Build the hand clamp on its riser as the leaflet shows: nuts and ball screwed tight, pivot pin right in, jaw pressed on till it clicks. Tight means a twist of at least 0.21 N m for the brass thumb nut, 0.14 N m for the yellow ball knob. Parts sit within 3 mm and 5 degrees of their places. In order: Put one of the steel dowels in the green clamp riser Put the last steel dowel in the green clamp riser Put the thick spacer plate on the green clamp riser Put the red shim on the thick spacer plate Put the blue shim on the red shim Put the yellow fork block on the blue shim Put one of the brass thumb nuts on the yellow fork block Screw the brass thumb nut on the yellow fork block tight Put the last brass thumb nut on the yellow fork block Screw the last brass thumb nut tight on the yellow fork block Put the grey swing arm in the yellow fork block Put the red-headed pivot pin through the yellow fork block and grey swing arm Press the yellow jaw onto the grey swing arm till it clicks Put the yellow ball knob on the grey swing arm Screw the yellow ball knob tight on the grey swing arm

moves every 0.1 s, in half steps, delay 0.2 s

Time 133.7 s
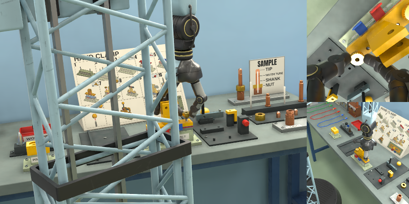C516 R518621630498600502416497554021t500476675i530595676m500520678r470597676e516437620

R500510500500542500500
R500504500500584500500
R500504500500608500500
R500502500500612500500e509504495
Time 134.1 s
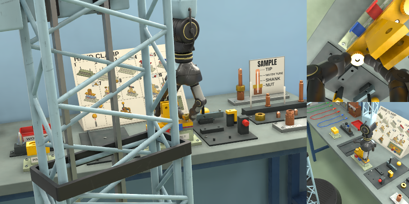C516 R518622631499600503441497581021t500476675i530595676m500520678r470597676e517438620

R500502500500612500500
R500504500500612500500
R500504500500612500500e515506490
R500504500500604500500t500510497m500484494
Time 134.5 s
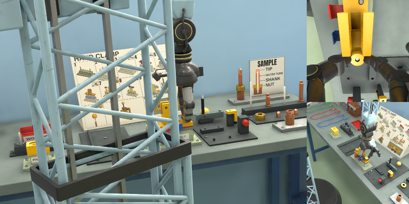C516 R518622631501600503505497600021t500476675i530595676m500520678r470597676e518438619

R500504500500568500500t500504499m500494498
R499504498500528500500t500499500m500500501
Rm500501500
Rt500499500
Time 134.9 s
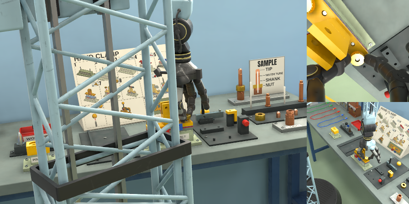C516 R518622631502600502552497585023t500475675i530595676m500521678r470597676e520439618

Rt500499500m500500499
R500500500t500497500m500502500
Rt500496500
Rt500498500m500502500
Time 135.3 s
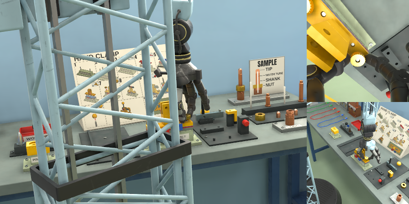C516 R518623631502600502552497585027t500473675i530595676m500523678r470597676e521439617

Ri500510495m500503500r500509495
R500498500500494500500i500519489r500516490
R500488500498456501500i500520488r500516490
R500478500498414501500i500521485m500498500r500520485
R498474501497390499500t500504500m500494500
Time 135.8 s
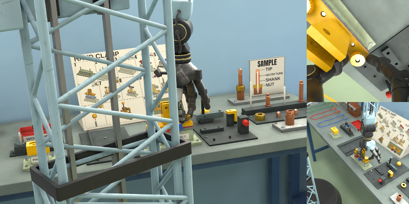C516 R518622631502600502549497587032t500471675i530608669m500526678r470608670e519438619

R501478497496386500500t500508500m500491500
R502486499496386502500t500510500m500495500
R502494499498388501500t500504501m500495500
R499502498498388501500t500504500m500496500
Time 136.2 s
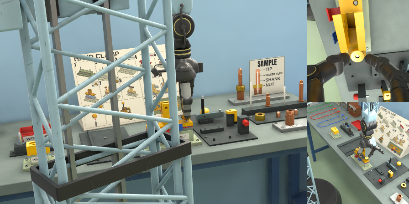C516 R518618631500600501475499597021t500476675i530624657m500520678r470624657e512434621

R500502500498396501500t500501500m500497499
R498502501498432501500t500506498i500496503m500490497r500497503
R500500500500474500500t500502500i500501500m500499500r500501500
Rt500504499i500499501m500495499r500499501
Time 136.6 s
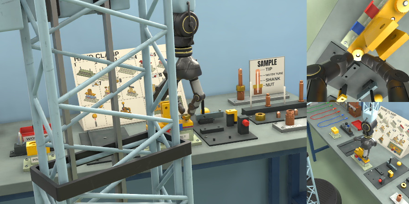C516 R518618631499600499415499553013t500480676i530624657m500516678r470624657e512434622

Rt500499501i500502498m500504502r500501499
Rt500500501m500503501
R500504500
R499512498
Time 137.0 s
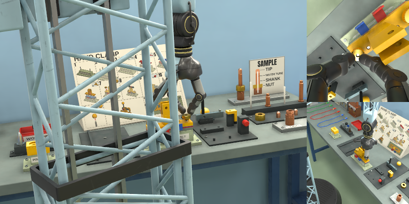C516 R518618630499600500413499549007t500483675i530623658m500513677r470624658e512434622

R499514498500524500500
R500510500500570500500
R502508499500606500500
R502508499500618500500
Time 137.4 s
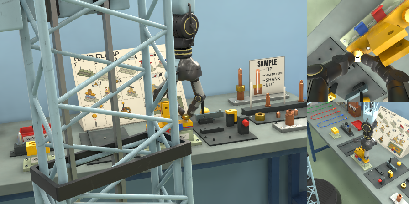C516 R518619630499600500419499559010t500482676i530625656m500515677r470624657e513435622

R499508498500620500500
R499508498500620500500m500500502
R499508498498620501500
R501508497498620501500e508508498
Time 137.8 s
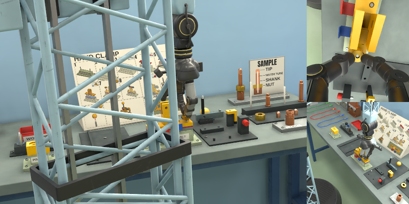C516 R518619631499600501487499599010t500482676i530625656m500515677r470624657e514435621

R499504498498596501500
R500498496500560500500m500501502
R501494497500500500500
R500496500499434498500
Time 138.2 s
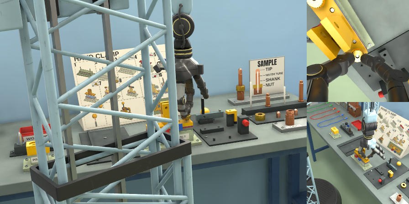C516 R518619631499600502555499583010t500482676i530625656m500515678r470624657e515435620

R496498502499396498500m500499499
R497500499499382498500
R502500499498382501500
R502500499498382501500
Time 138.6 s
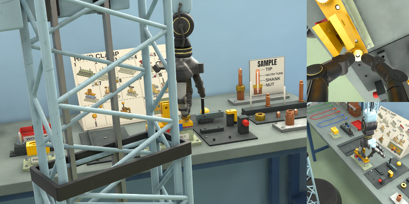C516 R518618631499600501500499600010t500482676i530625656m500515679r470624657e513434621

R498500501500382500500m500499499
R499500498500384500500
R502504499500408500500
R499512498500452500500
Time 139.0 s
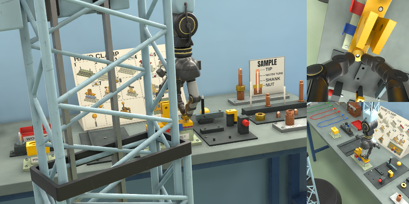C516 R518618631499600500433499574010t500482676i530625656m500515678r470624657e512434622

R499514498500512500500
R501508497500570500500
R501508497500608500500m500500501
R499508498499622498500
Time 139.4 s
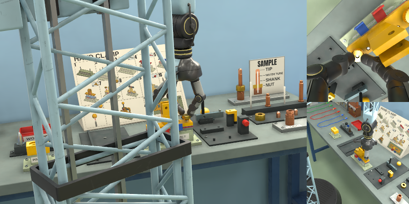C516 R518619630498600500418499558010t500482676i530625656m500515677r470624657e513435622

R499508498499624498500
R499508498500622500500m500500502
R501508497500622500500
R501508497498622501500e511506494
